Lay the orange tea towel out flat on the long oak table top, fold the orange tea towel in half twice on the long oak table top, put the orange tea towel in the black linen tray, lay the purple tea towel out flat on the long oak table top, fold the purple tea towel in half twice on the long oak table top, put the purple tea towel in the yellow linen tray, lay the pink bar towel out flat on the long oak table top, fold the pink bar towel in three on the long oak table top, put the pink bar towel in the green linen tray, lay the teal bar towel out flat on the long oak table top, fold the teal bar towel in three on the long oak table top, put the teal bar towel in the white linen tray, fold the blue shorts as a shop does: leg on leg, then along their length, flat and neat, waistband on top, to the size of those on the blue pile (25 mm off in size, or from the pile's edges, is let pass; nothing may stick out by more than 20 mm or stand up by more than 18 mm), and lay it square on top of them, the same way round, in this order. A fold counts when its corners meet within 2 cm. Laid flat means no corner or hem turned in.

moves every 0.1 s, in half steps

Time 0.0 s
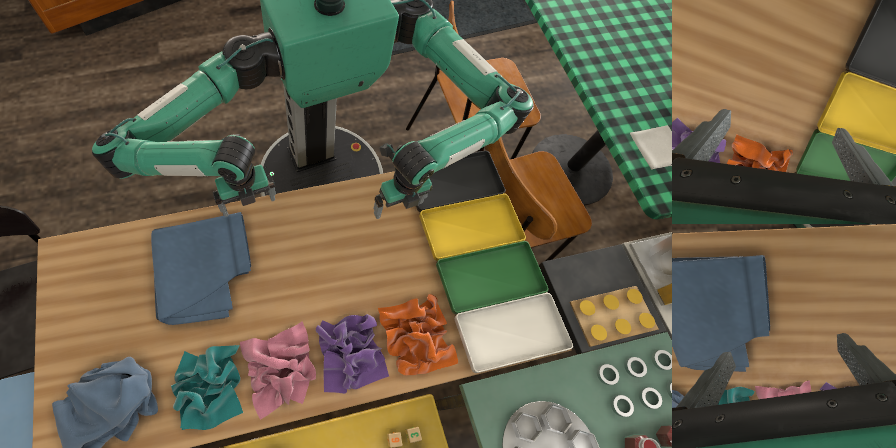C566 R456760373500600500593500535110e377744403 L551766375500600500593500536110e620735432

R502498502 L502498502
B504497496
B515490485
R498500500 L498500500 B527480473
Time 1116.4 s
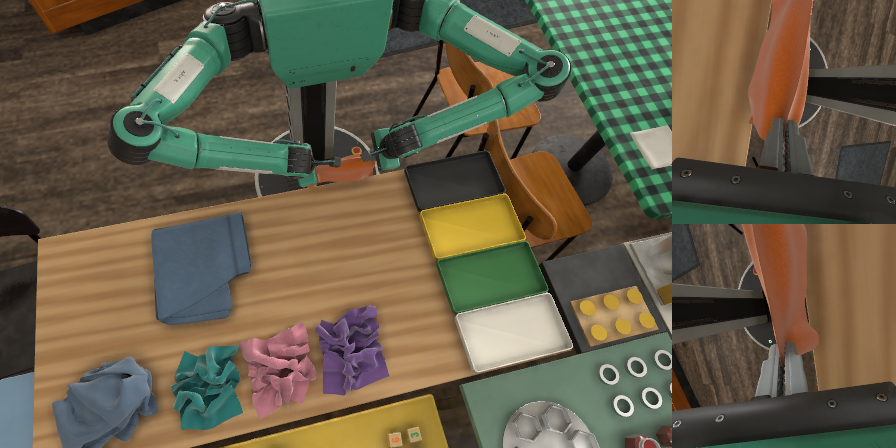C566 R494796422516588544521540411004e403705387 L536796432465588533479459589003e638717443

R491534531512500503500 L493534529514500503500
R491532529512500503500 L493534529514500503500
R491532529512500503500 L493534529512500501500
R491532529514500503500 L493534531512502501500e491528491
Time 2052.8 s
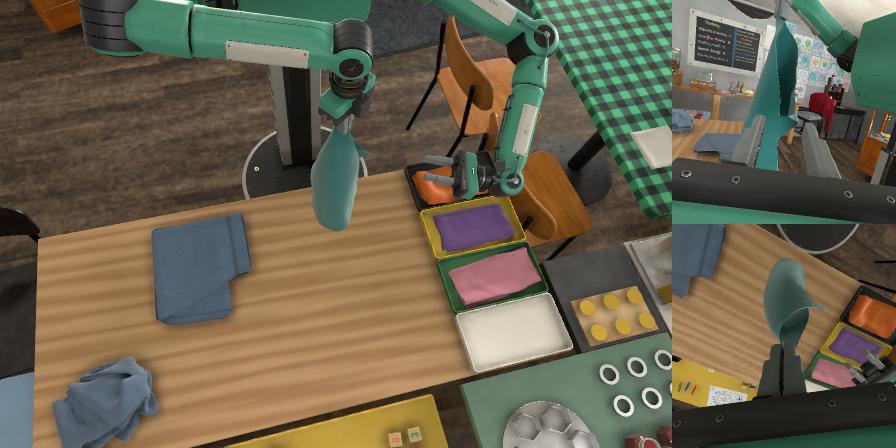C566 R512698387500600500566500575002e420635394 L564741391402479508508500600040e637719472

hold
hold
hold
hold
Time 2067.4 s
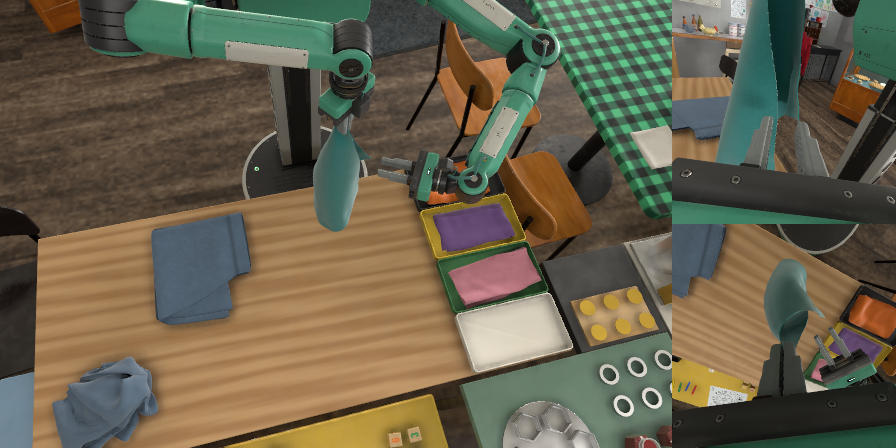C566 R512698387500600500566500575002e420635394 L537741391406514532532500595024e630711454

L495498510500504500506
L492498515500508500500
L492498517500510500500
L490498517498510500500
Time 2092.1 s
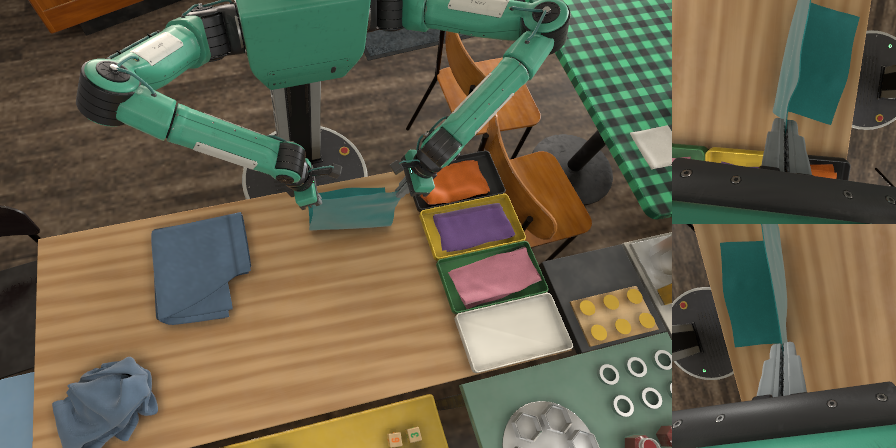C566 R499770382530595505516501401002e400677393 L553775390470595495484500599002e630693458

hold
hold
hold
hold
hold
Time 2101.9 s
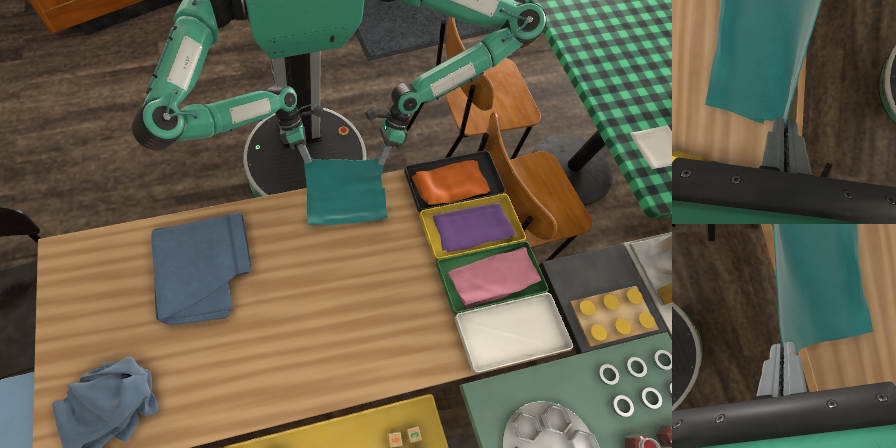C566 R491810437534585459508454411002e404725410 L547810436473585454492546589002e639728498

R501484472522500502500 L500494480522500502500
R503482472522500502500e477446508 L502494480524500502500
R503482472524500502500e483444508 L502494482524500502500e482462462
R503482474524500502500e483448508 L502494482524500502500
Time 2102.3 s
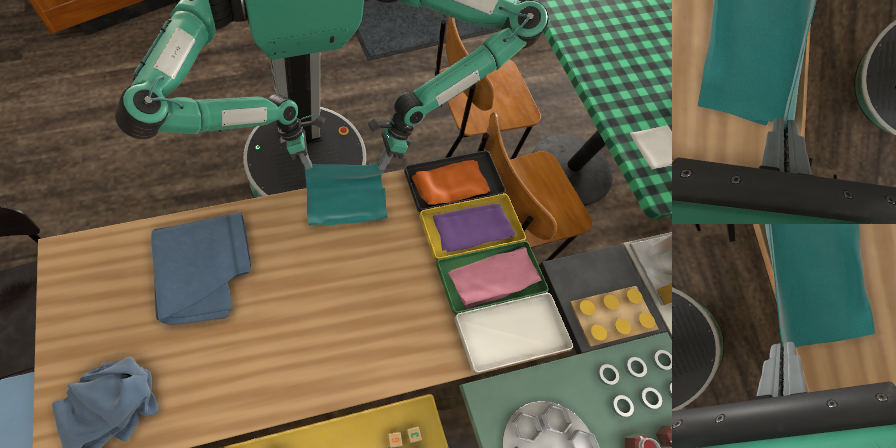C566 R492807430533591474509470405002e398714411 L548810431472591469491530595002e636721491

R503482472524500502500e487454507 L502494482524500500500
R503488472524500502500e493460505 L502496484524500500500
R503494472522500500500e493478505 L502496480522500502500
R503500472522500502500e486506503 L500500480522500502500
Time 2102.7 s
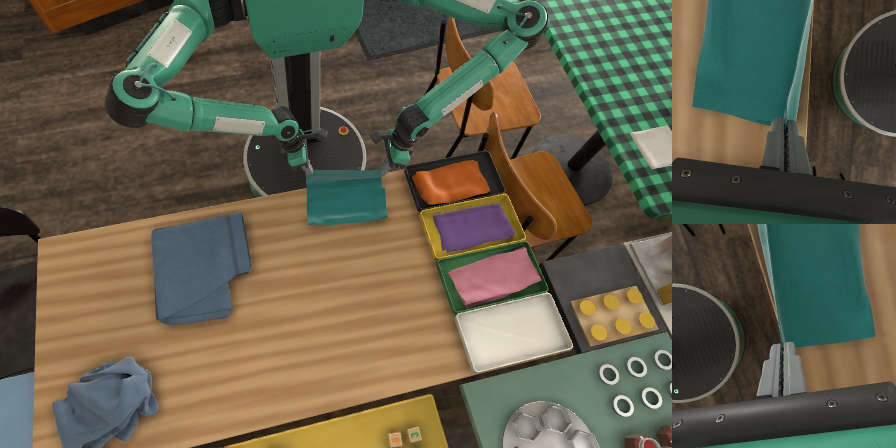C566 R492805424532594491509487401002e396706413 L548809427471594485491513599002e632716484

R501498472524500502500e484516502 L500500480524500502500
R499498472524500502500 L500500482524500502500
R499498474522500502500 L500498482522500502500
R501496474522500502500 L500494482522500502500
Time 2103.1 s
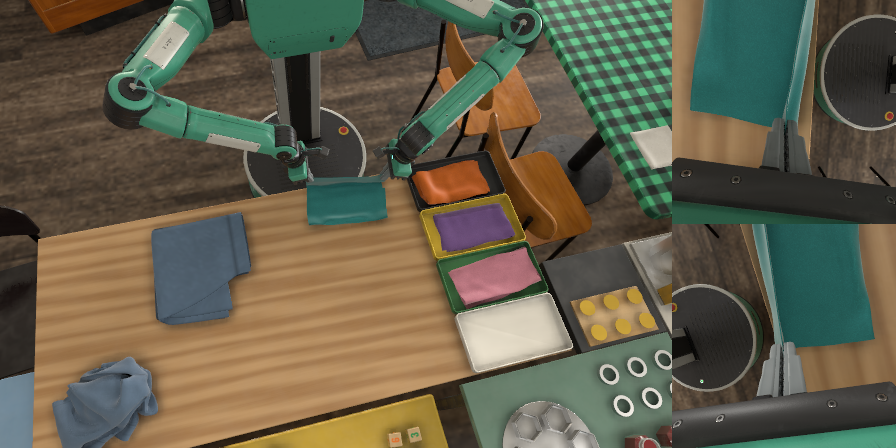C566 R493804417530595507509504400002e394708413 L549809422469595502491495599002e628717478

R501498474524500502500 L500496482524500502500
R503498472524502500500 L502498480524500500500
R503500474524502502500 L502498480522500500500
R502502476522500502500 L500498480522500502500
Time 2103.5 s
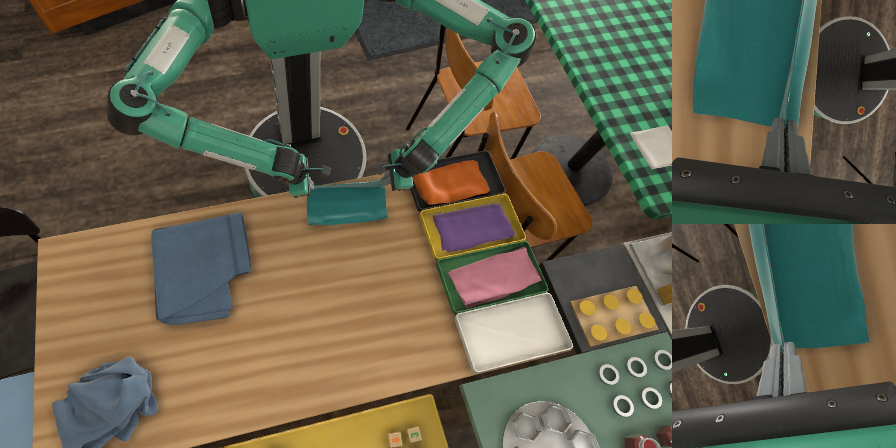C566 R493804411529593524508522403002e394714413 L549809418468593518491478597002e623719471

R502508476522498500500 L502506482522500502500
R502516476524500500500 L504510482522500502500
R500518476524500502500 L502510482524500502500
R500516478522500502500 L500510482524500502500
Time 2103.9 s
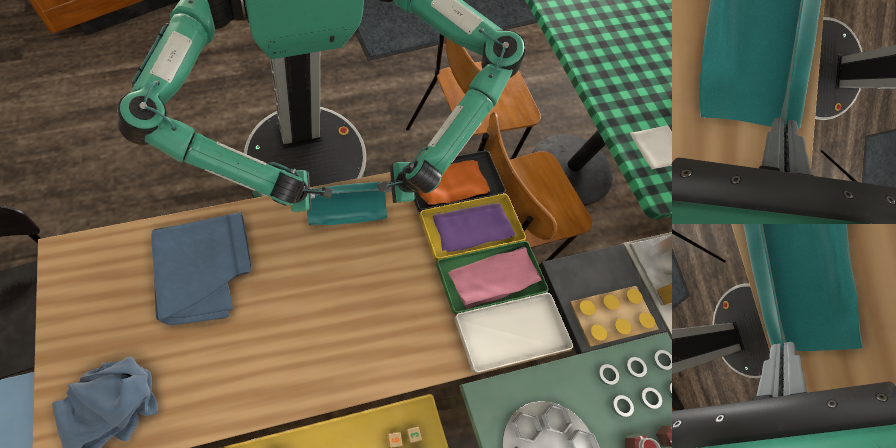C566 R494807406528587540508539408002e397722411 L549811413466588534492461592002e617724465

R500516478522500502500 L502512482522500502500
R502514476522500502500 L502512484522500500500
R502514476522500502500 L500512482522500500500
R500518478522500502500 L500512484522502502500
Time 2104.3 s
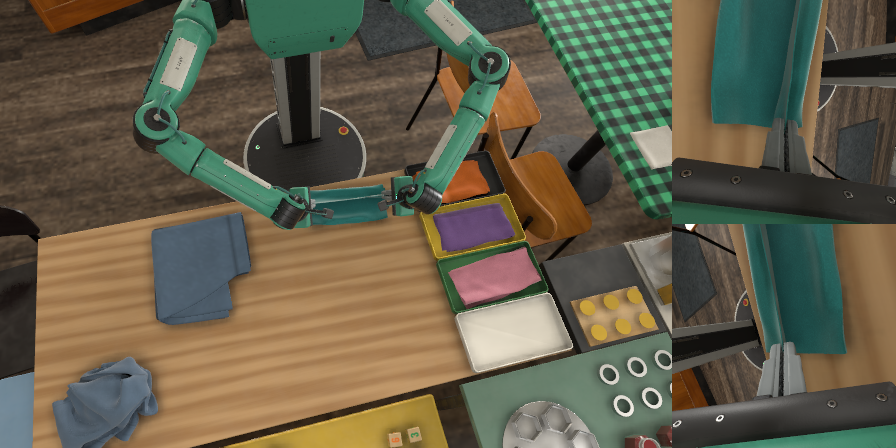C566 R494811400527580554508554416002e403730410 L550813409465580548492446584002e608730458

R500524484522500502500 L499514488522500502500
R501530488520500502500 L499516492522500502500
R501530488520500504500 L501518494520500500500
R501522492516500502500 L500514496514500499500
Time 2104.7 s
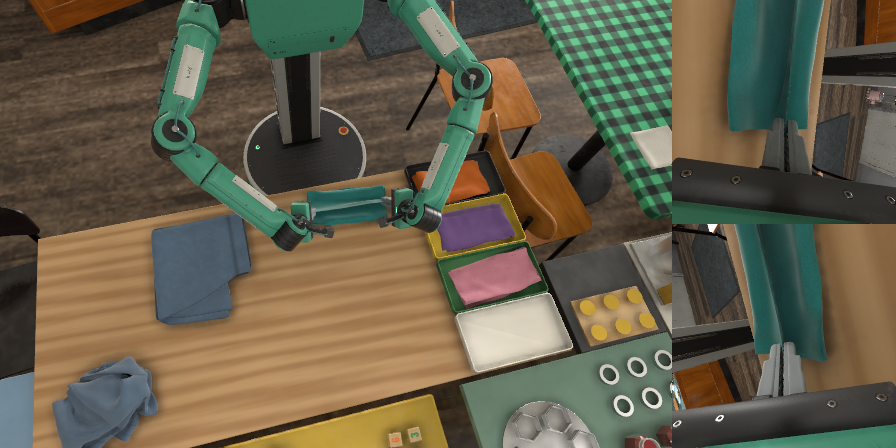C566 R494817396525571566506567426002e412738410 L550817406464571561494433574002e599737452

R500510498 L500506498508500501500
hold
hold
hold
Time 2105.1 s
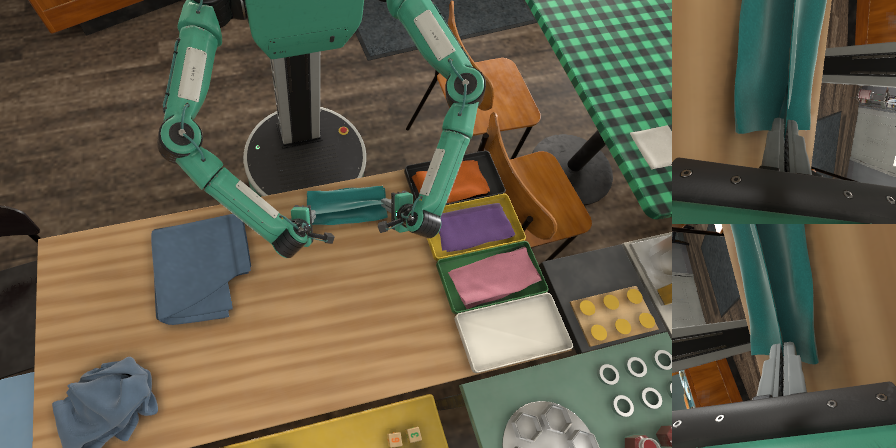C566 R494818396525569568507569428002e413740410 L550818406463568563494430572002e596739451

hold
hold
R502498500
L500498504
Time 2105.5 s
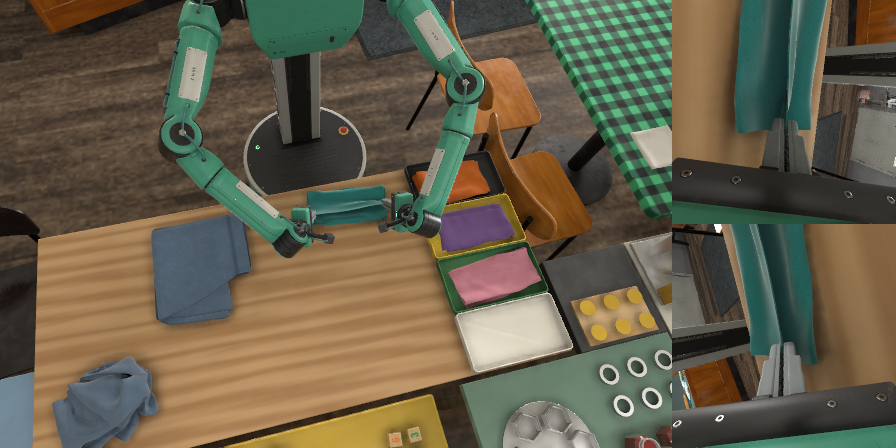C566 R495818395525569568507569428002e414740410 L550818406463568563494430572002e596739451

hold
hold
hold
R498492498502500502500 L500496498502500500500
R501486494504500500500 L501494494
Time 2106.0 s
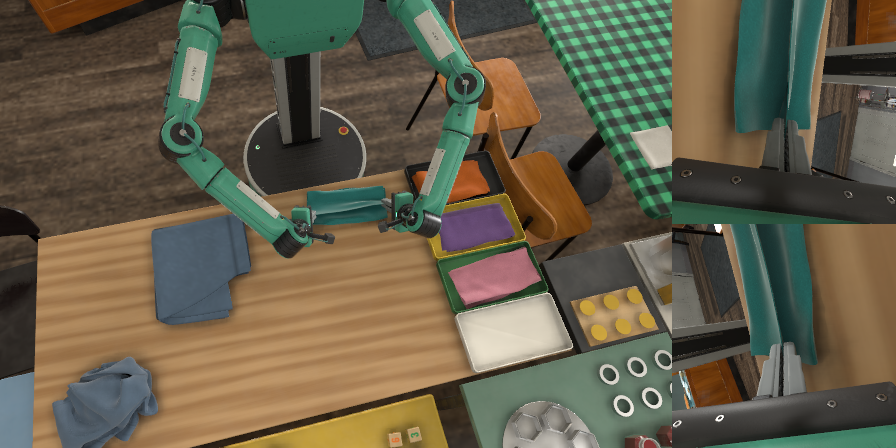C566 R495818395525568569506570428002e414740410 L550818405463568564494430571002e596739451

R501488494504500500500 L501496494502500500500
R500496500
hold
hold
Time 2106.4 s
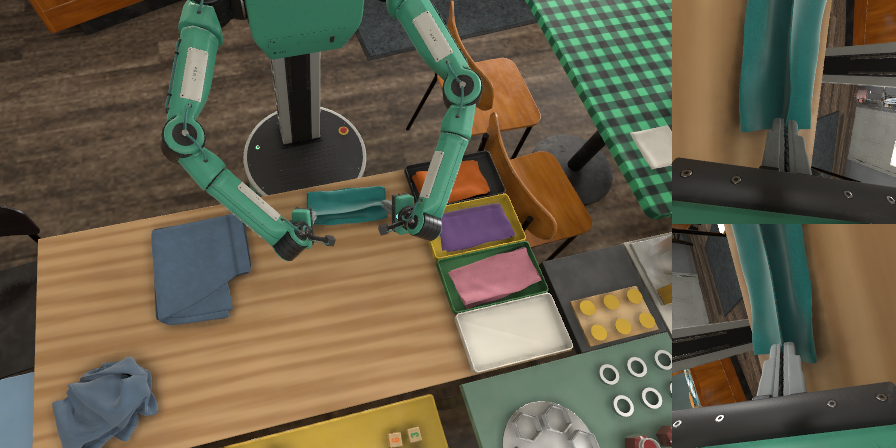C566 R495817394525567570506571430002e415740410 L550818404463567564494429571002e594740450

L500496504
hold
hold
R498498504
hold
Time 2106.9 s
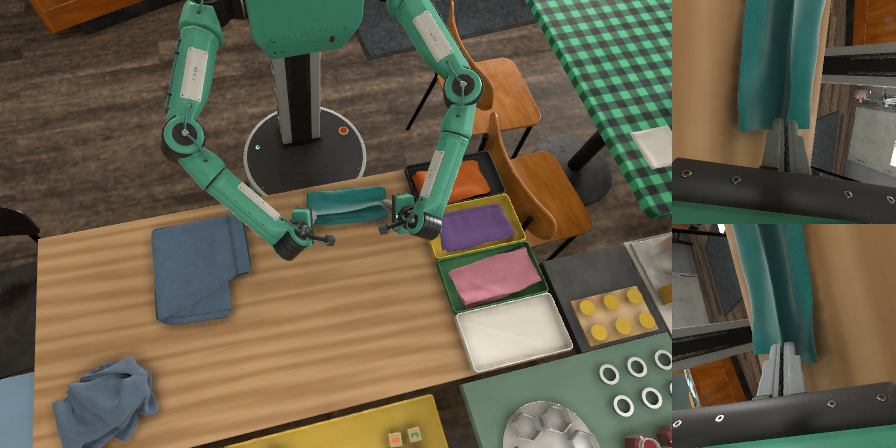C566 R495817394525567570506571430002e415740410 L550817404463567564494429571002e595740450

hold
hold
R500498502500500500514 L500498502500500500515
R500498502500500500510 L500498502500500500510
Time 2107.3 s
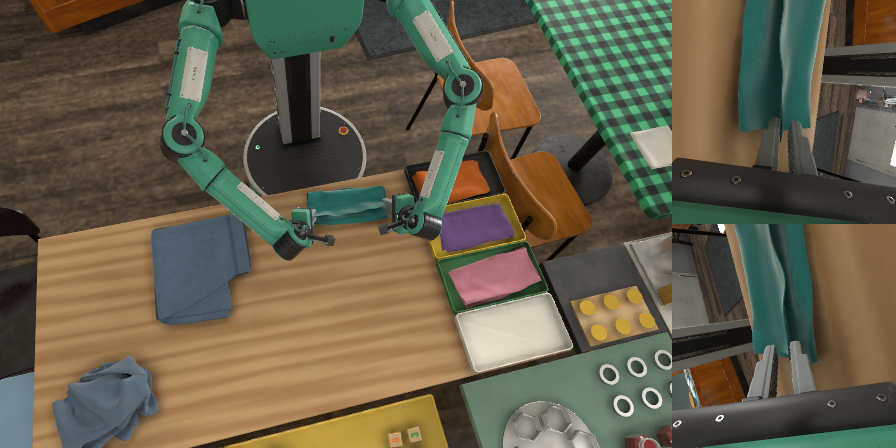C566 R495817394525567570506571430014e415740410 L550817404463567564494429571017e595740450

hold
hold
hold
hold
R500494496 L501494494
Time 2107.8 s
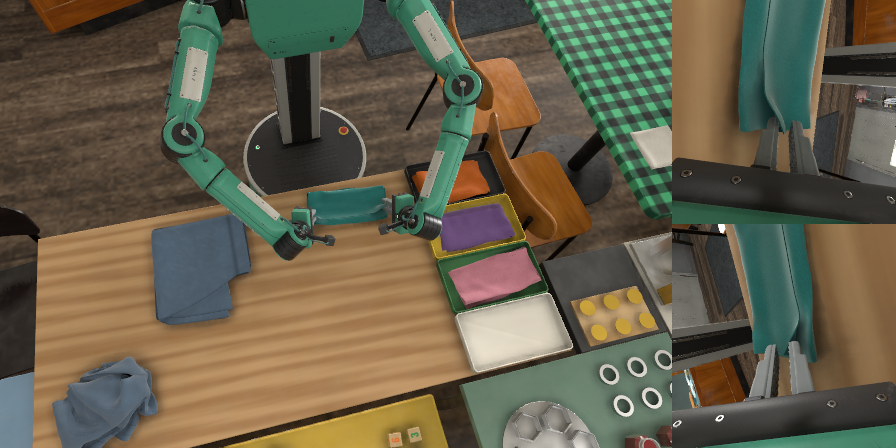C566 R495817394525567570506571430012e415740410 L550817404463567564494429571012e594740450

R501490488 L502490484
R502490484 L502488480
R501492486 L500488482
R502488484 L502486478
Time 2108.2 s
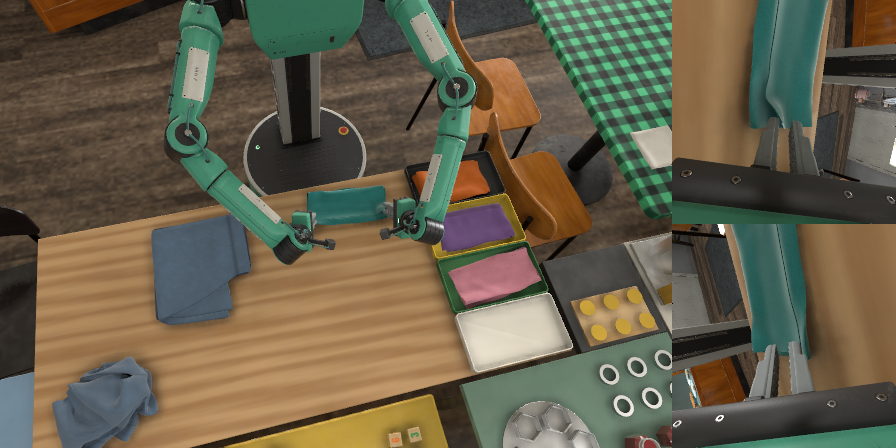C566 R495815391525567570506571430012e417740410 L551815399463567564494429571012e591740448

R502484480 L503484472
R502482478 L501482470
R502484478498500500500 L501482472
R502480482494500499500e519486496 L502478478496500500500
